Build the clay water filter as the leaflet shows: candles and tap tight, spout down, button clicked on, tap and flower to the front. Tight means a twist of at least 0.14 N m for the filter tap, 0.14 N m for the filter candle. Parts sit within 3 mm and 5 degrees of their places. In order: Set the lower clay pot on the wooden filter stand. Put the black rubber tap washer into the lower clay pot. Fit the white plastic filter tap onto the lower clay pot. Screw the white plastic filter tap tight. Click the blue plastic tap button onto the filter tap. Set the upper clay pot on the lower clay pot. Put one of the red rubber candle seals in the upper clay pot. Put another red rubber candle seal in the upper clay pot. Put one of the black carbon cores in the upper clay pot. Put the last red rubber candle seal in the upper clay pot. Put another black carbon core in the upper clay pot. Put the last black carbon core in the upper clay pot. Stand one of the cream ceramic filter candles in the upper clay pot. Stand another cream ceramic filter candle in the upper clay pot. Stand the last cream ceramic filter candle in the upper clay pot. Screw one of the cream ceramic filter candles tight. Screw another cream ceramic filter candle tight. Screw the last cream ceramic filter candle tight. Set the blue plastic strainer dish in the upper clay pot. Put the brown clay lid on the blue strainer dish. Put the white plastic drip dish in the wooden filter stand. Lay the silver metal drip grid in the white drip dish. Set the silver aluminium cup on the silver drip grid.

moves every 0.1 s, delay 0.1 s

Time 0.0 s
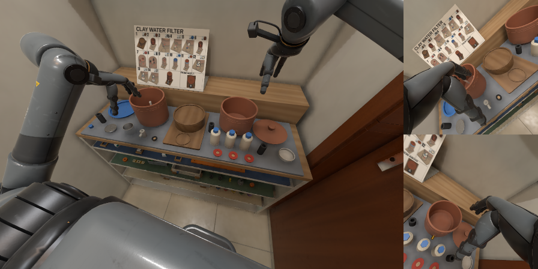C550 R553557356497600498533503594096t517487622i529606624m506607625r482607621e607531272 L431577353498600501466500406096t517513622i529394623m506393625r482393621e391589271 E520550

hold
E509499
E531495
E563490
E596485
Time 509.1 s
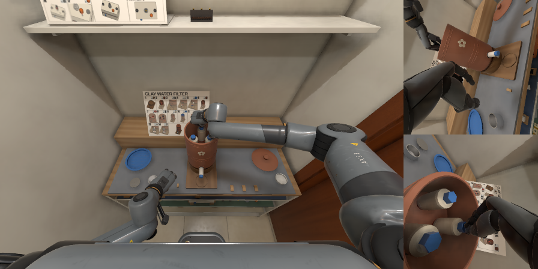C550 R500632377521587544406506533000t514538625i523546623m506544574r487540566e588572303 L461657308468588535443511419020t517479624i526428625m506456574r487460566e392598220 E500550

hold
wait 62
R500501501
R500499501500499500500
R500497501500496501500t503499499i501508502
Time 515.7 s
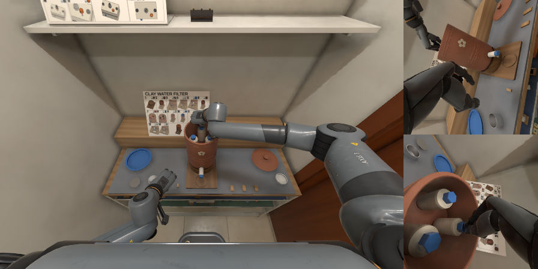C550 R500632377521587545406506532000t514539624i524548624m506543575r487540567e588571303 L461657308468588535443511419020t517479624i526428625m506456574r487460566e392598220 E500550

R501496501500492501500t502490500i501515502
R502497501500488502500t503487500i502518501
R503499501500485503500t501486500i502518501
R503501501499484503500i501510499
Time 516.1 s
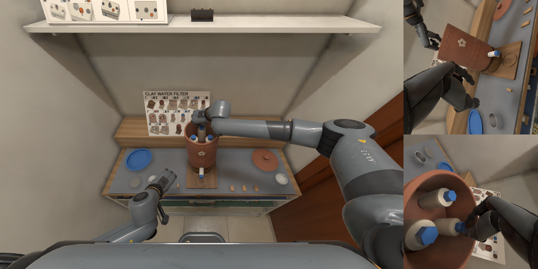C550 R501631377511588547401503516010t517528624i525565626m506543575r487540567e591566303 L461657308468588535443511419020t517479624i526428625m506456574r487460566e392598219 E500550

R503502501499485503500
R502504501500487502500
R501505501500490502500
R501506501500494501500
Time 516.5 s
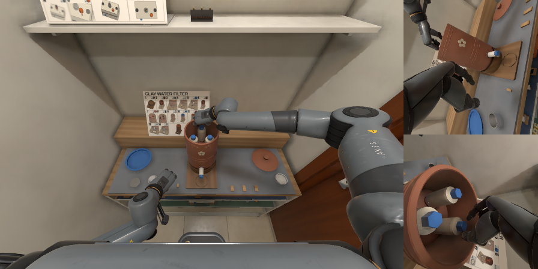C550 R501632378498588548400500496016t517523624i526569625m506543575r487540567e591558304 L461657308468588535443511419020t517479624i526428625m506456574r487460566e392598219 E500550

R500507500
R500507499e497500502
R500506499
R500504500
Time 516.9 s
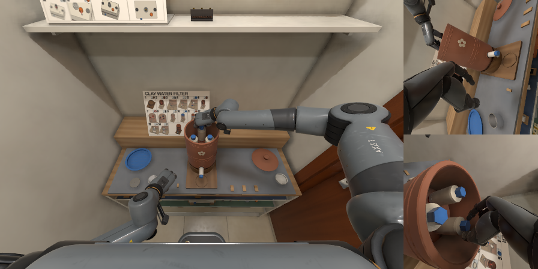C550 R501635378497588548400500494016t517523624i526569625m506543575r487540567e589557305 L461656308468588535443511419020t517479624i526428625m506456574r487460566e391598219 E500550

R500503500
hold
hold
hold
R499500499e502507498
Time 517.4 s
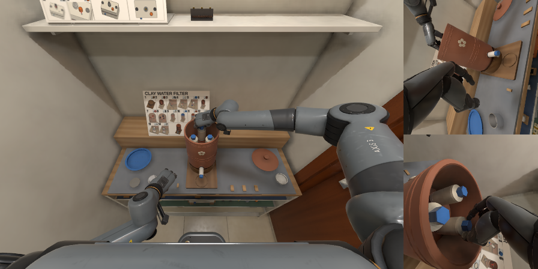C550 R501635378497588548400500494016t517523624i526569625m506543575r487540567e589558305 L461656308468588535443511419020t517479624i526428625m506456574r487460566e392598219 E500550

Re504520494
Re505529491
Re504531490
Re502532489
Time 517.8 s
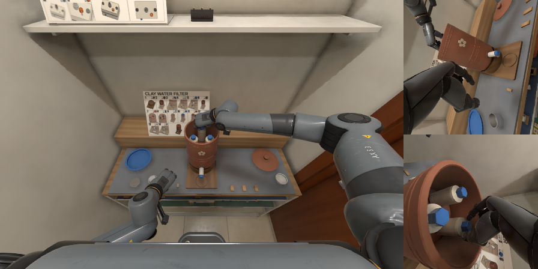C550 R501636378497588548400500494016t517523624i526569625m506543575r487540567e591569302 L461656308468588535443511419020t517479624i526428625m506456574r487460566e392598219 E500550

Re499532488
Re496532488
Re493532487
Re490531487
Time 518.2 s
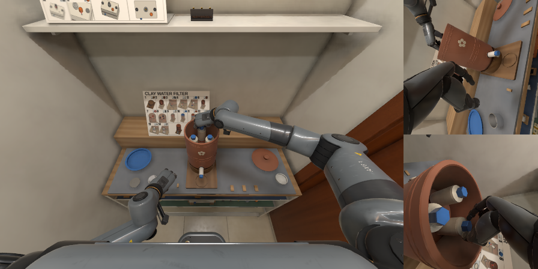C550 R501635378497588548400500494016t517523624i526569625m506543575r487540567e590583296 L461656308468588535443511419020t517479624i526428625m506456574r487460566e392598219 E500550

Re489528488
hold
hold
R500499501
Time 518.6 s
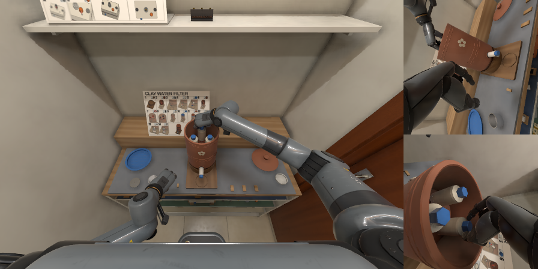C550 R501636378497588548400500494016t517523624i526569625m506543575r487540567e587590293 L461656308468588535443511419020t517479624i526428625m506456574r487460566e392598219 E500550

hold
hold
hold
R499500499t500505500i500497500
Rt500508500i499495500
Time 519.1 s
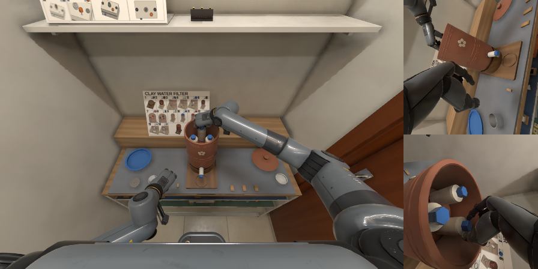C550 R501636378497588548400500494015t517524624i525569625m506543575r487540567e587590293 L461656308468588535443511419020t517479624i526428625m506456574r487460566e392598219 E500550

hold
R500500500t500501500i499495500
Rt500503499i500499500
Rt501510497i499492497m500500499r500500499
Rt502518495i499486495m500500497r500500497
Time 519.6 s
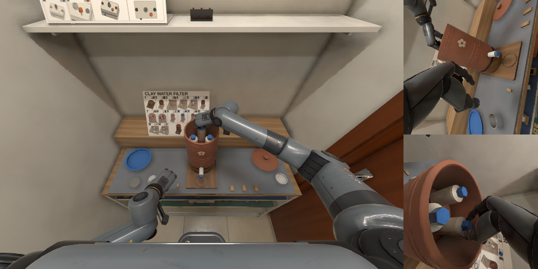C550 R501636378497588548400500494010t516527624i525565625m506543575r487540567e587590294 L461656308468588535443511419020t517479624i526428625m506456574r487460566e391598219 E500550

Rt502523493i498481493
Rm500500497r500500497
R500501500500500500500m500500497r500500497
R499501500500501500500m500500497r500500497
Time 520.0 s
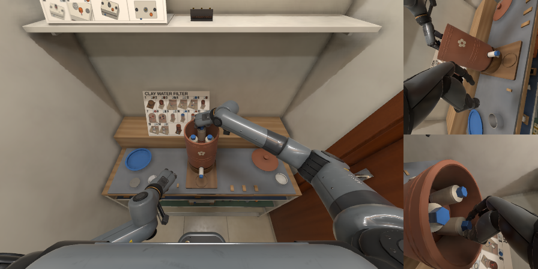C550 R501636378496588548400499494008t516529624i525564625m506544571r487540563e587590293 L461656308468588535443511419020t517479624i526428625m506456574r487460566e391598219 E500550

R499500500500504499500m500500497r500500497
R499500500500508499500
R499501500500512499500t504522493m500500497r500501497
R499501500500515499500
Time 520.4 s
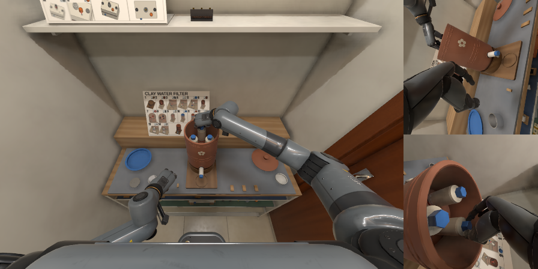C550 R501636378500588547400499503008t515529624i525563625m506544568r487540560e586593292 L461656308468588535443511419020t517479624i526428625m506456574r487460566e391598219 E500550

R498501500500516499500
R498500501501516499500m500501498r500501499
R498500501501516499500
R498500501500515499500
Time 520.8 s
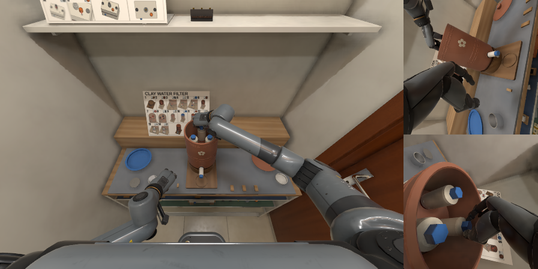C550 R501636378511588546404499527008t515529624i525563625m506544565r487542557e582599289 L461656308468588535443511419020t517479624i526428625m506456574r487460566e391598220 E500550

R498500501500512499500m500501499r500501499
R499500500500509499500
R499500500500505499500
hold
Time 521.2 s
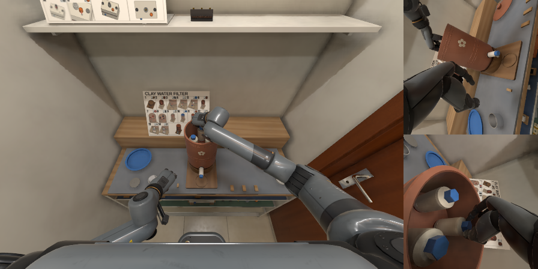C550 R501636378519588543409499542009t515528624i525563625m506545564r486543557e579602287 L461656308468588535443511419020t517479624i526428625m506456574r487460566e392598219 E500550

hold
Rt504517495i499487495
Rt501506499i499495499
Rt500499500i500501500
Rt500499500
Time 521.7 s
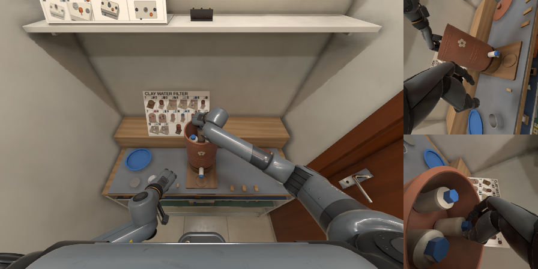C550 R501636378519588543409499543010t515527624i525563625m506545564r486543556e579602287 L461656308468588535443511419020t517479624i526428625m506456574r487460566e391598219 E500550

Rt500498500i500502500
Rt500498500i500503500
Rt501495499i501505500m500499502r500499502
Rt501496499m500499505r500499505
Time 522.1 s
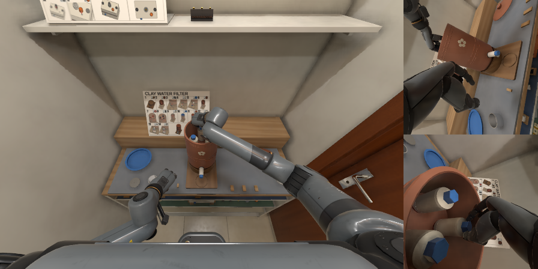C550 R501636378520588543409499542015t515524624i525567625m506545564r486542557e579602287 L461656308468588535443511419020t517479624i526428625m506456574r487460566e392598219 E500550

Rt501499499m500500506r500498506
Rt501501500m500500506r500498506
Rm500500505r500499505
R501500500500496500500m500499505r500500504
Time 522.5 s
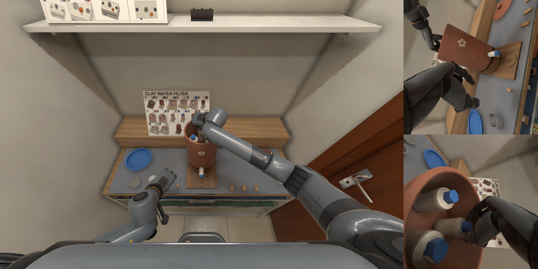C550 R501636378520588543409499543017t516523623i526569625m506544572r487540564e579602288 L461656308468588535443511419020t517479624i526428625m506456574r487460566e392598219 E500550

R501500500500491500500
R501500500500486500500
R502500500500483500500
R501500500500482500500
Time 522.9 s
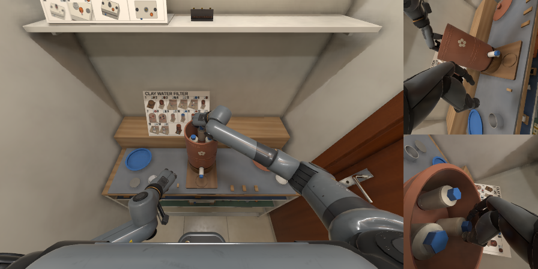C550 R501636378511588547403500524017t516523623i526569625m506544575r487540566e583597290 L461656308468588535443511419020t517479624i526428625m506456574r487460566e392598219 E500550

R501501499500482500500
R501500499499482500500
R502499500499482501500
R502500500500482501500
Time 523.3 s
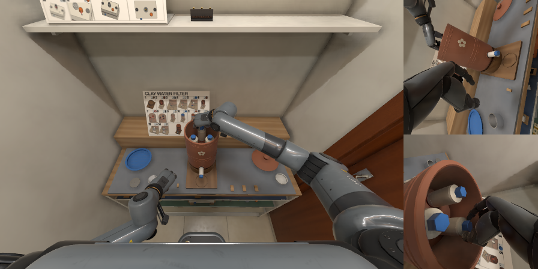C550 R501636378498588548400500497017t516523624i526569625m506544575r487540566e587590294 L461656308468588535443511419020t517479624i526428625m506456574r487460566e392598219 E500550

R501500500500482500500
R501499500499481500500
R501499500499481500500
R501500501500482500500
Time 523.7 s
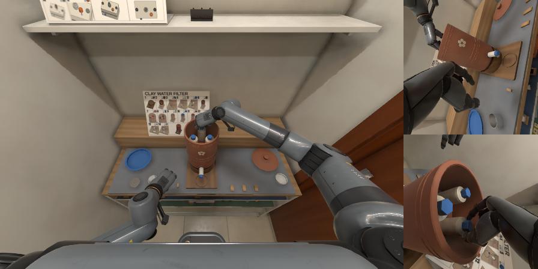C550 R501636378485588545405499469017t516523624i526569625m506544575r487540566e586585297 L461656308468588535443511419020t517479624i526428625m506456574r487460566e392598219 E500550

R501500501500482500500
R501500500500482500500
R500500500500482500500
R501500501499486500500
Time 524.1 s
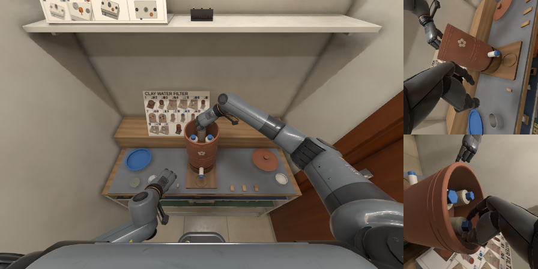C550 R501636378472587540417499444017t516523624i526569625m506544575r487540566e579583301 L461656308468588535443511419020t517479624i526428625m506456574r487460566e392598219 E500550

R501499500499490500500
R500500500500495499500
R500500500
R500500499500500500500
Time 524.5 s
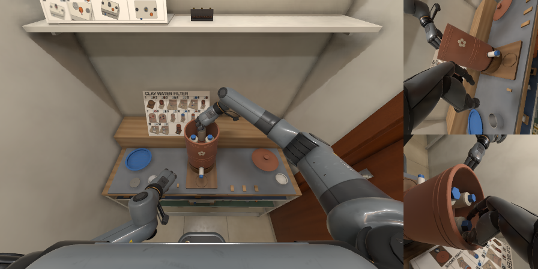C550 R501636378469588537423499436017t516523624i526569625m506544575r487540566e576582303 L461656308468588535443511419020t517479624i526428625m506456574r487460566e392598219 E500550

Rt500503500i500498500
R501500500t500505500i499496500
hold
Rt500504500i499496500
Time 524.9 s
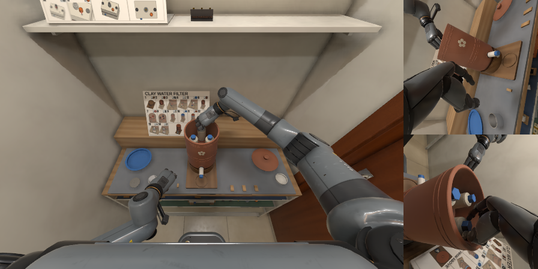C550 R501636378469588537423499436012t516527624i525566625m506544575r487540566e576582303 L461656308468588535443511419020t517479624i526428625m506456574r487460566e392598219 E500550

Rt500499500i499496500
Rt501500500i500499500
Rt501508498i499493498m500500499r500500499
Rt502516496i499487495m500500497r500500497
Rt502517495i499485494
Rt502517495i499484494m500500497r500500497
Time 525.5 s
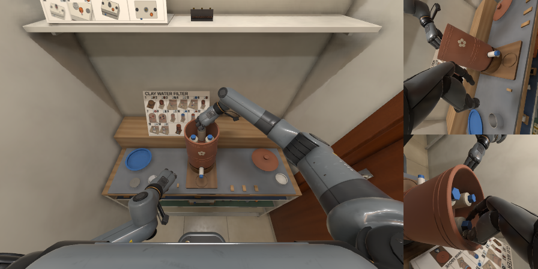C550 R501636378469588536423499437009t517528623i525564625m506544572r487541564e576582303 L461656308468588535443511419020t517479624i526428625m506456574r487460566e392598219 E500550

Rt502519494i499483493m500500497r500500497
R499500500500504500500m500500497
R499500500500510499500i499483494m500500497r500500497
R499500500501514499500m500500497r500500497
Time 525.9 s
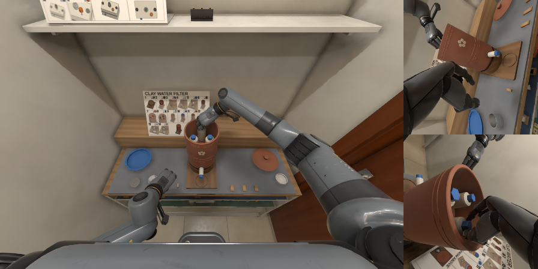C550 R501636378472588538418499442008t516529623i525563624m506544569r487541561e578583302 L461656308468588535443511419020t517479624i526428625m506456574r487460566e392598219 E500550

R499500500501517499500
R499500500501518500500m500500497r500501497
R499501500501518500500
R499501500501518499500e513500493
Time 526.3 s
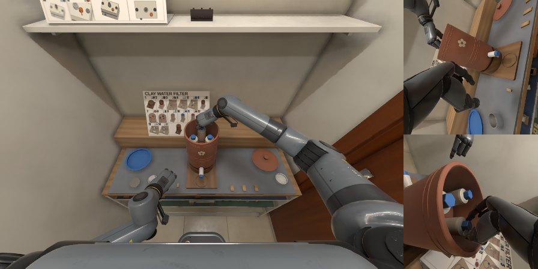C550 R501636378483588544406499466008t516529623i525563624m506544566r487541557e585585298 L461656308468588535443511419020t517479624i526428625m506456574r487460566e392598220 E500550

R499501500500518499500m500501498r500501499
R498501500500518500500
R498501500501518500500
R498501501501518499500
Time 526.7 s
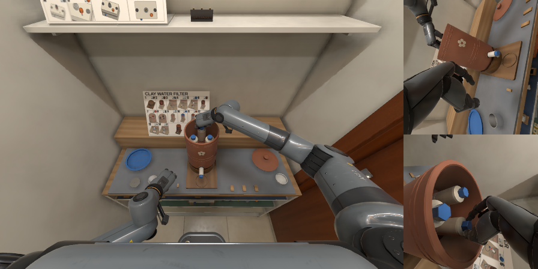C550 R501636378496588547400499493009t516529623i525563624m506545564r486542556e588587295 L461657308468588535443511419020t517479624i526428625m506456574r487460566e392598219 E500550

R498500501500518499500
R498500501500518499500
R498500501500518499500
R498500501501518499500
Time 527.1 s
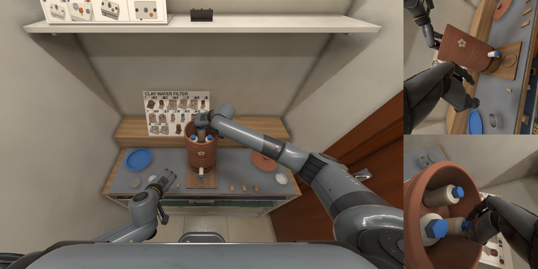C550 R501636378509588546402499521009t516529623i525563624m506545564r486542556e586593292 L461657308468588535443511419020t517479624i526428625m506456574r487460566e392598219 E500550

R498500501501518499500
R498500501500515499500
R498500501500511499500
hold
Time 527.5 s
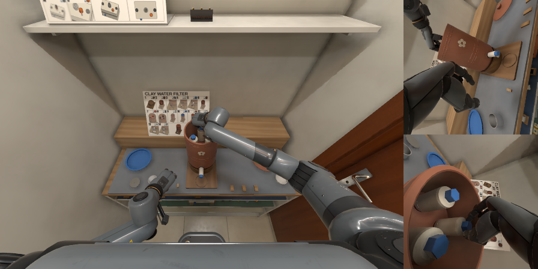C550 R501636378519588544409499542009t516528623i525562624m506545564r486542556e581599289 L461657308468588535443511419020t517479624i526428625m506456574r487460566e391598219 E500550

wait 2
Rt502510498i500492498
Rt500499500i500499500
Ri500501500
Rt500499500i500502500
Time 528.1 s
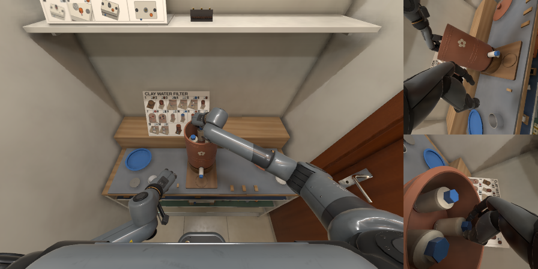C550 R501636378520588544410499543011t515526624i525563624m506545564r486542556e580599289 L461657308468588535443511419020t517479624i526428625m506456574r487460566e391598219 E500550

Rt500499500i500503500
Rt500499500i500503500
Rt500499499
Rt500499499
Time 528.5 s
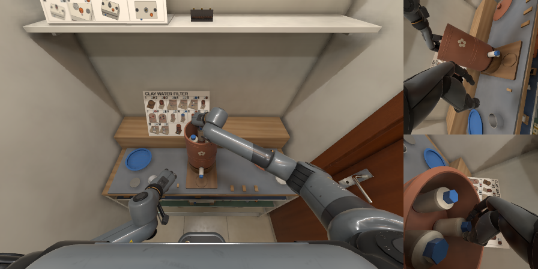C550 R501636378520588544409500542015t515524623i525566624m506545564r486542556e580599289 L461657308468588535443511419020t517479624i526428625m506456574r487460566e392598219 E500550

hold
hold
R501500500500498500500
R501500500500494500500m500500501r500500501
R501500499500489500500i500501500m500499503r500499503
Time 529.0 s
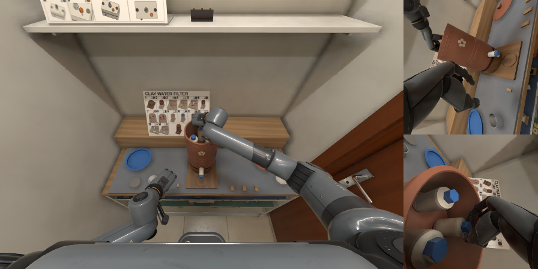C550 R501636378518588544408500539016t515523623i525566624m506545564r486542557e581598289 L461657308468588535443511419020t517479624i526428625m506456574r487460566e392598219 E500550

R501500499500484500500t501500501i500502501m500500506r500498506
R501500500500482500500m500500506r500498506
R502500500499482501500i500502500m500500506r500499506
R502500500499482501500t501500500m500499505r500500504
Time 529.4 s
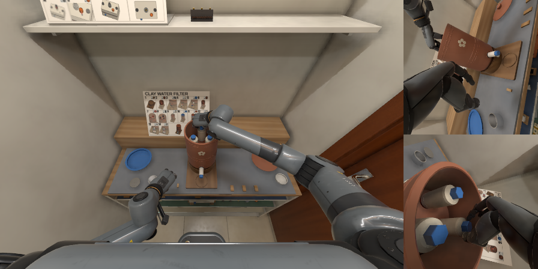C550 R501636378506588547401500514017t516523624i525568625m506544571r487540563e587592292 L461657308468588535443511419020t517479624i526428625m506456574r487460566e392598219 E500550

R501500500500482500500r500500503
R501500500500482500500m500500502
R502500500499482500500
R502500500499482500500m500500501
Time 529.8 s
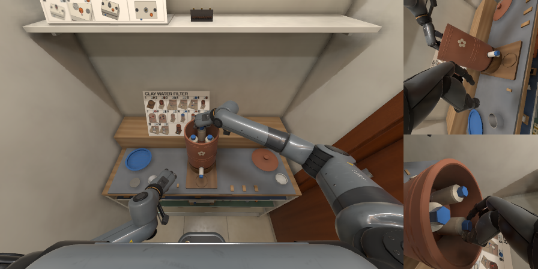C550 R501636378493588547401500486017t517523623i526569625m506544574r487540566e588584296 L461657308468588535443511419020t517479624i526428625m506456574r487460566e392598219 E500550

R501499500500482500500
R501500500500482500500
R501499500499482500500
R501500500499482500500
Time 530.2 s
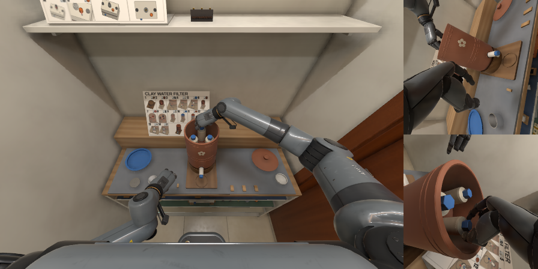C550 R501636378480588544408500460017t517523623i526569625m506544575r487540566e585582300 L461657308468588535443511419020t517479624i526428625m506456574r487460566e392598219 E500550

R500499501500482500500
R501500501500484500500
R501500500500488500500
R500500499500493500500
